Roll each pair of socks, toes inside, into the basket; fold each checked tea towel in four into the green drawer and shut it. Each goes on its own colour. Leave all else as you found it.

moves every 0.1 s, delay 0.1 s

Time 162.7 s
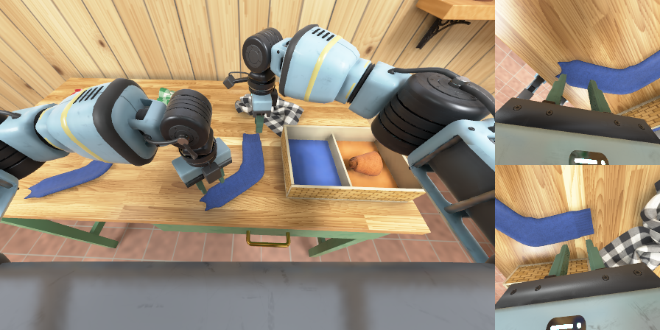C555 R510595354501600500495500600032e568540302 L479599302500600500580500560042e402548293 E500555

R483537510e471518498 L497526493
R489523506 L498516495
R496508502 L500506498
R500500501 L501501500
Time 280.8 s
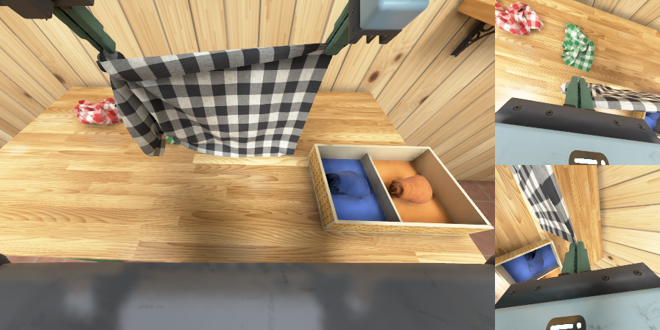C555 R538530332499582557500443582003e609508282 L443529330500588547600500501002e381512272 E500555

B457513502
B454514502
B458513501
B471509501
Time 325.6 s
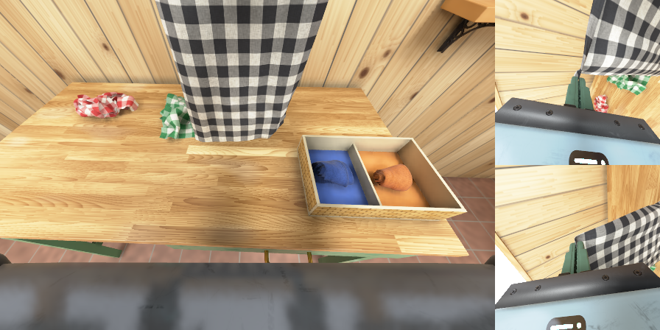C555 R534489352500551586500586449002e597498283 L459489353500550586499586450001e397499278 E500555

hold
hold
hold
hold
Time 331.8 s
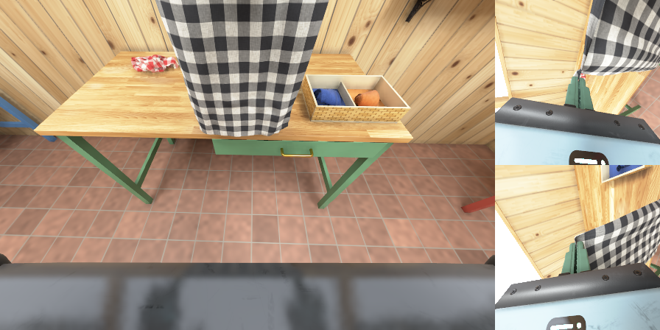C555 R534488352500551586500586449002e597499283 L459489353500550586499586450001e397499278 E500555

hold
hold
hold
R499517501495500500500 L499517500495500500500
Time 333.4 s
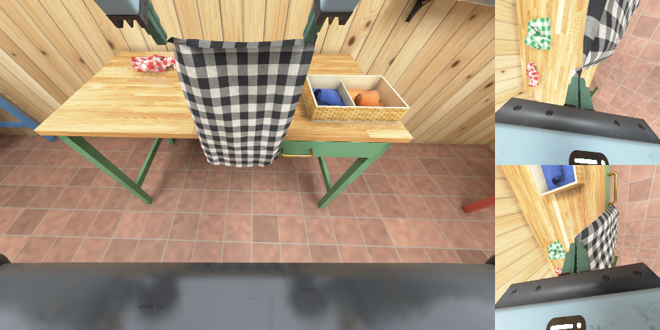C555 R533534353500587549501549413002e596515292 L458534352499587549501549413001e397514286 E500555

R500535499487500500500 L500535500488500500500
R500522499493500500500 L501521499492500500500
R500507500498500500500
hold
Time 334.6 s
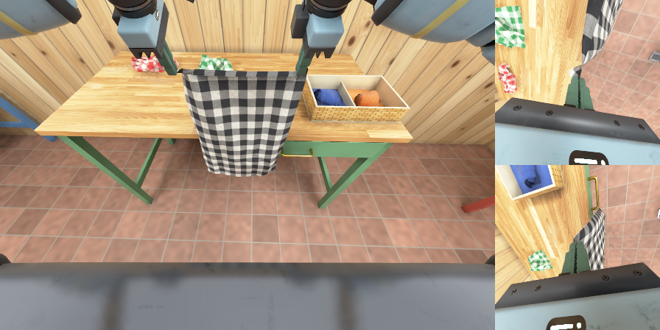C555 R533548353500594534501534406002e595522294 L458548352499594534501534406001e399518288 E500555

hold
hold
hold
hold
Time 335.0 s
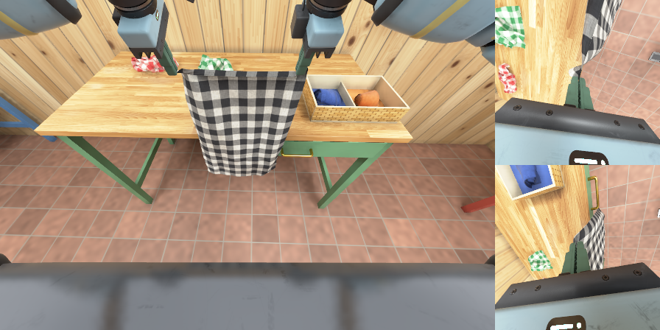C555 R533548353500594534501534406002e595522294 L458548352499594534501534406001e399518288 E500555

hold
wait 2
B501500500
B506500500
B516500500
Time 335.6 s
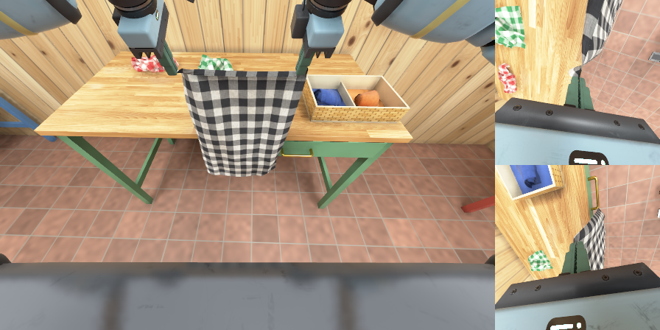C555 R533548353500594534501534406002e595522294 L458548352499594534501534406001e399518288 E500555

R500501502499500500500 B528500500
B539500500
B548500500
L500501502 B555501501
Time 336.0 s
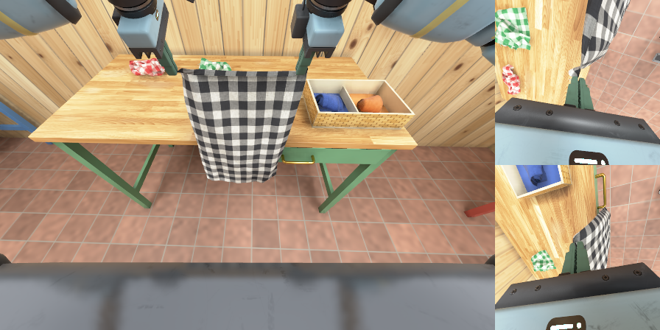C555 R533548353499594534501534406002e595522294 L458548352499594535501535406001e399518289 E500555

B561501501
B564500500
B565500500
B565501501
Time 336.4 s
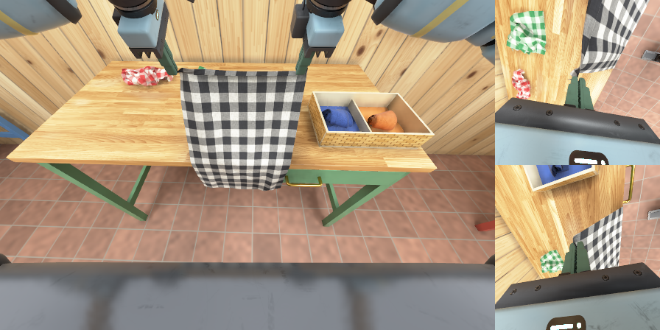C555 R533548353500594534501534406002e595522294 L458548352500594534501534406001e399518288 E500555

R500500499 B562501501
B557500500
B551500500
B542500500
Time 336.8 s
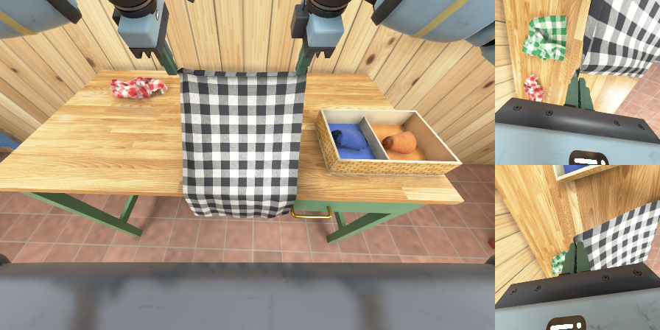C555 R533549352500594534501534406002e595522294 L458548352500594534501534406001e400518288 E500555

B532500500
B522500500
B510500500
hold
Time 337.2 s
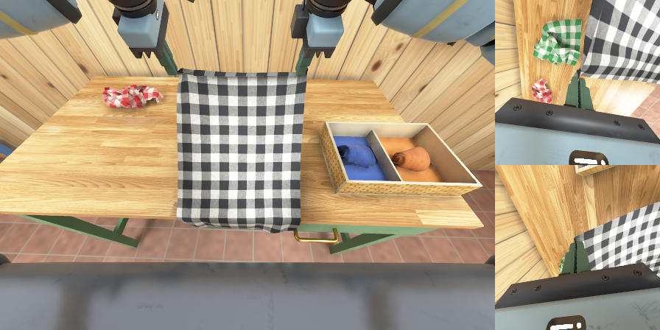C555 R533549352499594533501533406002e595522293 L458548352500594534501534406001e399518288 E500555

hold
hold
hold
hold
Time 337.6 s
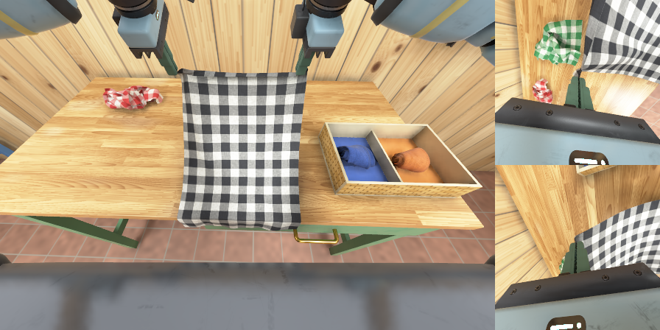C555 R533548352499594534501534406002e595522294 L458548352500594534501534406001e399518289 E500555

hold
hold
hold
hold
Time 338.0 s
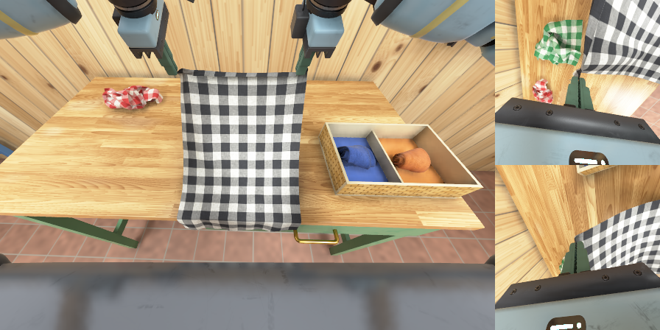C555 R533549352499594534501534406002e595522294 L458548352500594534501534406001e399518288 E500555

hold
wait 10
R500500506 L500500507
R500501513501500500500 L500500514501500500500
R500501516 L500501516
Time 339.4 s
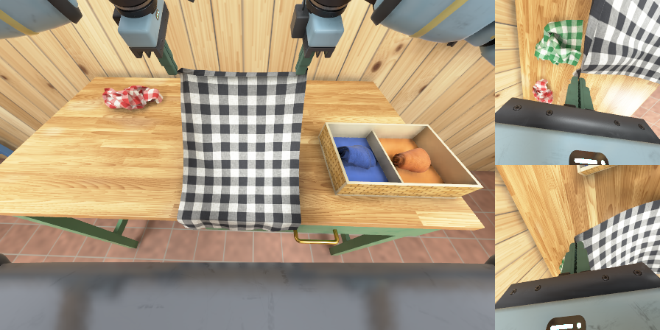C555 R533548353499594534501534406002e594522294 L458548353500594534501534406001e400518289 E500555

R500501515501500500500 L500501515501500500500
R500501514502500500500 L500500515502500500500
R500502514 L501500516
R500502516501500500500 L501501516501500500500
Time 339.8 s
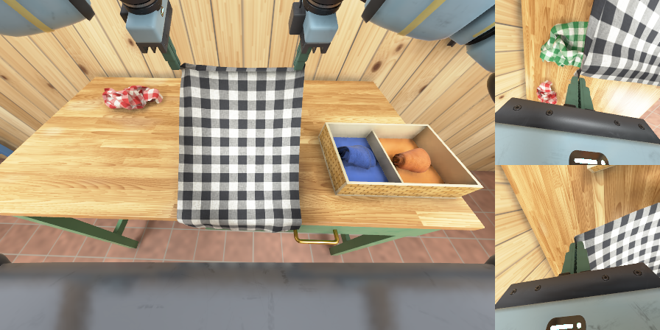C555 R533549360499594535501535406002e591522295 L458548360500593536501536407001e403519290 E500555

R501501516501501500500 L500501515501500500500
R500500510 L499500509
L500499503
hold
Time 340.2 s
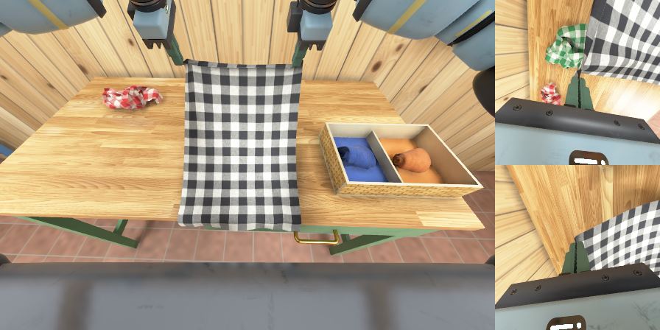C555 R533550366500593537500537407002e588522296 L458549366500593537500537407001e406519292 E500555

R501500499 L500500500
hold
hold
hold
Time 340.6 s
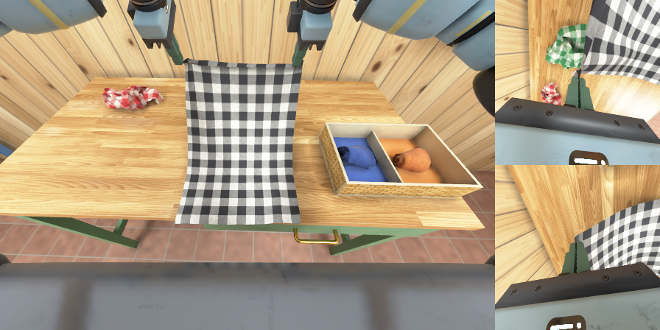C555 R533550366500593537500537407002e588522296 L458549366500593537501537407001e407519292 E500555

L500500499
R499500499
L500500499
hold
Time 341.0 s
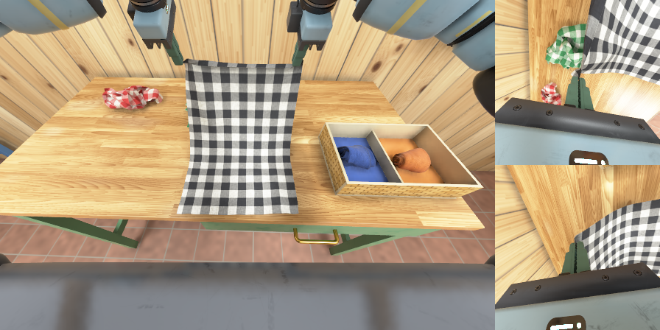C555 R533550366500593537500537407002e588522296 L458549366500593537501537407001e406519292 E500555

hold
hold
hold
hold
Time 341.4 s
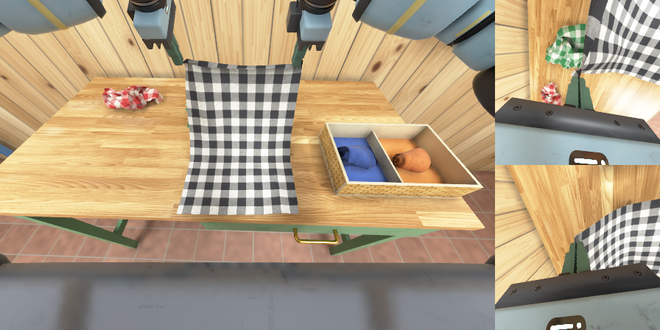C555 R533550366500593537500537407002e588522296 L458549366500593537501537407001e406519292 E500555

hold
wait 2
R500509495 L499509495
R500518490499499499500 L499518490498501500500
R499522487498499499500 L500522487
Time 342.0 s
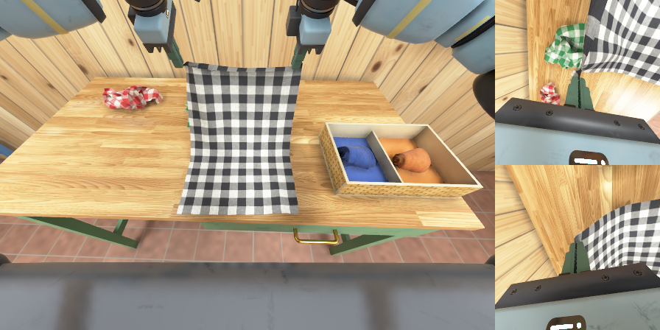C555 R533552364500593537500537407002e589523296 L458551364500593537500537407001e405520292 E500555

R499520486497500500500 L501520486498500500500
R500517484 L500518484498500500500
R500513481498500500500 L500515482498500500500
R500510478498500500500 L500512479498500500500
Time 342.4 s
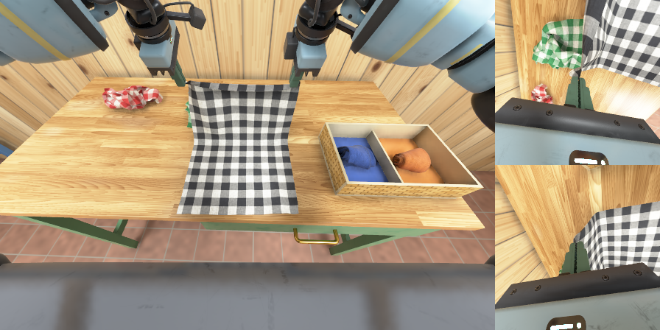C555 R533560358500594534501534406002e593528296 L458560358500594535500535406001e401524291 E500555

R499509475498500500500 L501510477498500500500
R500509475498500500500 L501509477498500500500
R500509476498500500500 L500509477498500500500
R500508477497500500500 L500510478498500500500
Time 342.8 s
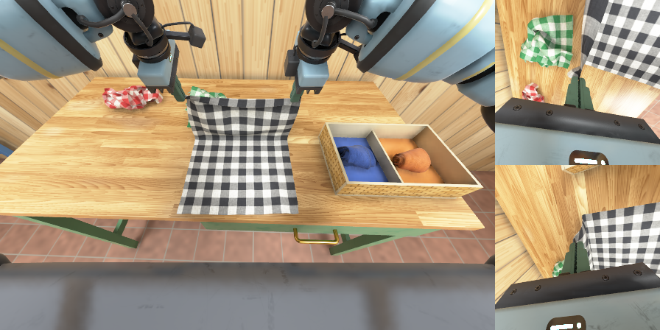C555 R532564347500595532501532405002e598530294 L458564348500595532500532405001e396526288 E500555

R499509477 L500511478497500500500e491500494
R499511478498500500500 L499513478
R500512478497500500500e507503497 L499513478498500500500
R500513479e506502497 L499514477497500500500
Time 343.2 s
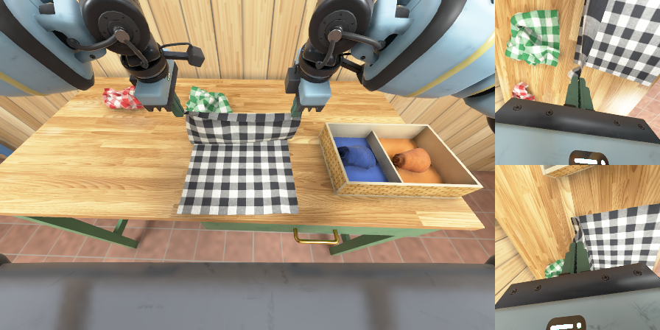C555 R532569337500596530501530404002e602532293 L458569338500595530500530405001e392527286 E500555

R501513480498500500500 L500513478
R501514480497500500500 L500513478498500500500
R502516479 L499516477497500500500
R501516480498500500500 L499515479497500500500
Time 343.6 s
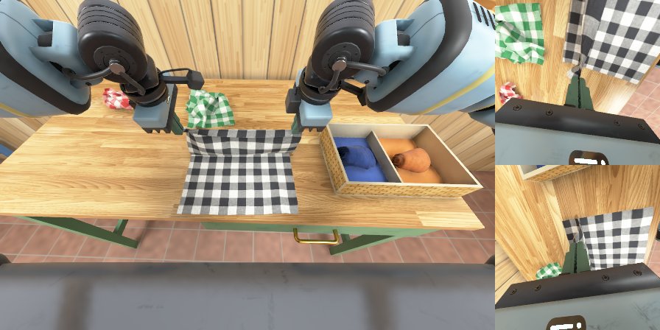C555 R533575328500596526500526404002e605534291 L458575328500596527500527404001e388530283 E500555

R500516480498500500500 L500516480
R501517480497500500500 L500517480498500500500
R501517481497499500500 L500517480497500500500
R500517482497499500500e501526499 L501517480497500500500
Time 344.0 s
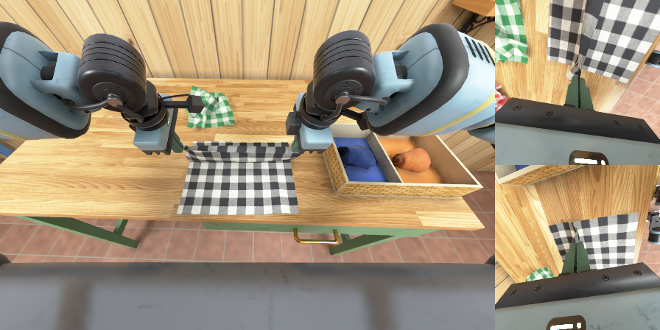C555 R533582320500597524501524403002e607538290 L458582319500597524500524403001e385533282 E500555

R500518482497500499500e496548499 L501517480497500500500
R500518481e492556497 L501517481497500500500
R500516482498500500500e491551494 L500518482
R501518482497500500500e493544491 L500519482498500500500
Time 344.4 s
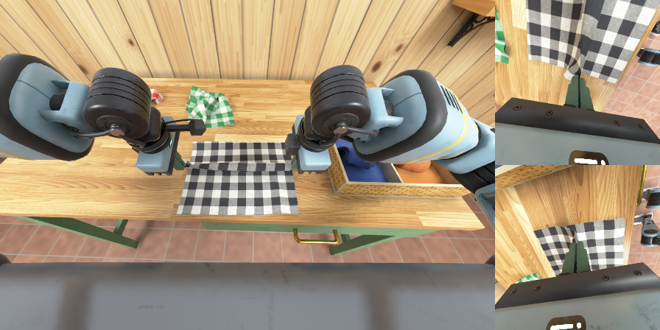C555 R533589311500598520501520402002e606555289 L458590311500598520500520402001e384536281 E500555

R502519482e495536490 L500517483497500500500
R501520482498500499500e494534488 L500517483497500500500
R499520481497500499500e494532488 L499518483497500500500
R499519483497500500500e497524488 L499518483497500500500
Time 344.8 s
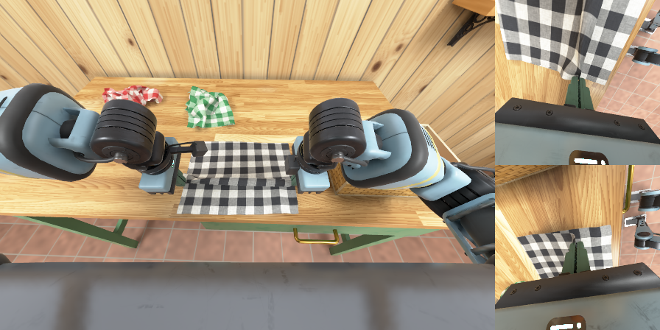C555 R533598304500599517501517401002e604573284 L458598303500599517500517401001e383541280 E500555

R501518485497500500500e501518489 L499518485497500500500
R501511491e502510494 L499511491
hold
hold
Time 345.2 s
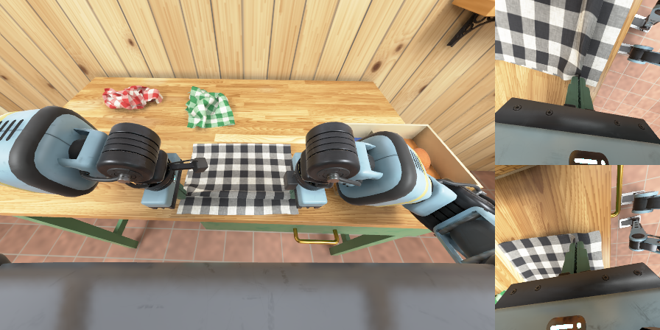C555 R533604298500599514501514401002e603580280 L458604298500599514500514401001e382544279 E500555

hold
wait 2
R500502496501498499500 L500503497
R500504492502496499500 L500506494
R499506492503495499500 L500507492
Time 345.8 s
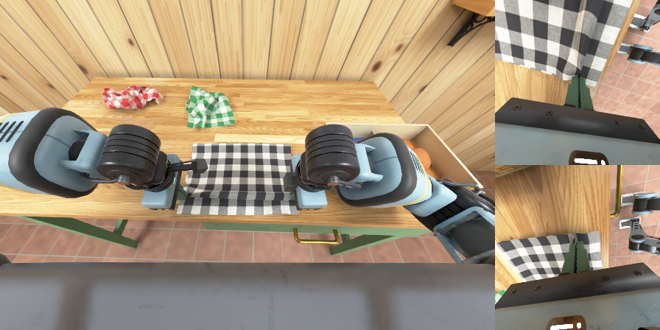C555 R533604297500599515503515401002e603580280 L458604297500599514500514401001e382544279 E500555

R499508492503495499500e505497499 L500507492
R499508493502495499500e506494500 L500508493
R499507494502496500500e506495499 L501508494
R500505496501497500500 L501505496
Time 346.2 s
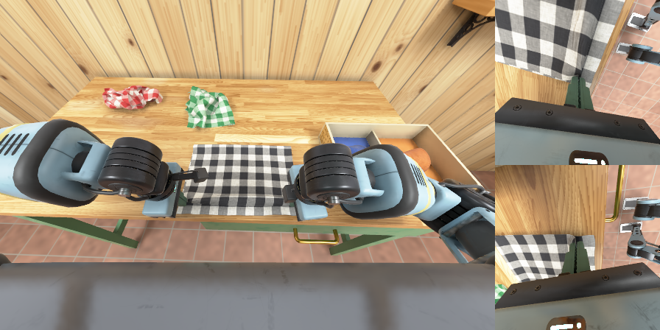C555 R533607294500598519511519402002e605580279 L458608294500599514500514401001e382546278 E500555

hold
hold
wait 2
R500500499501500500515 L500500498500499500514
R500500497 L500500496
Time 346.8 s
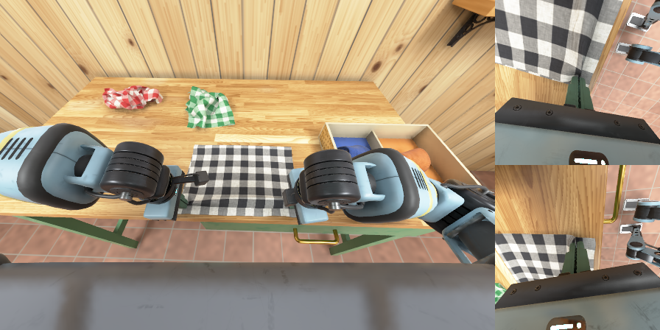C555 R533608293500598520512520403002e606579279 L458609294500599514500514401001e382547278 E500555

R501501496 L500501495
R501500497500500500507 L500501496500500500508
R501498498 L500498496
R501495498 L500495496
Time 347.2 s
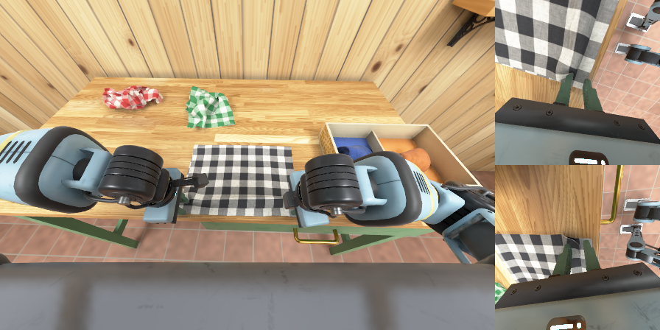C555 R533608292500598521513521403024e606580279 L458609292500599514501514401023e382547278 E500555

R501490499499496499500 L500489497
R500484500498492498500e499485510 L500484498
R499480501498491498500e500476514 L500480499
R499480500498492499500e501473514 L500479499
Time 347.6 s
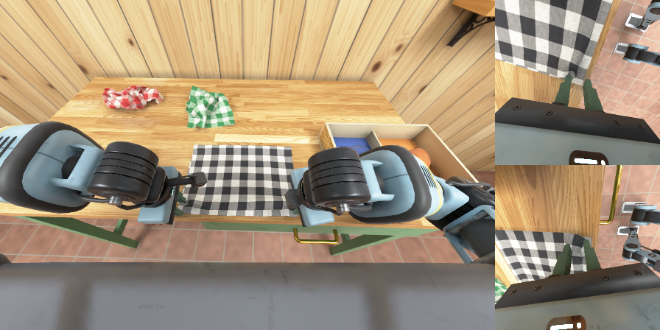C555 R533604292500598520518519404024e606577281 L458604291500599514501514401023e381545278 E500555

R499487500498495499500e501482508 L500486499e500489500
hold
L500500500
hold
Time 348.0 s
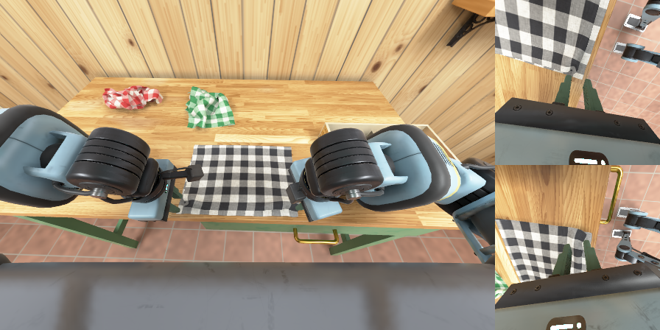C555 R533598292500598517526517405024e606569285 L458599290500599514501514401023e381541278 E500555

B499500500
B494499500
B484496500
B472494500
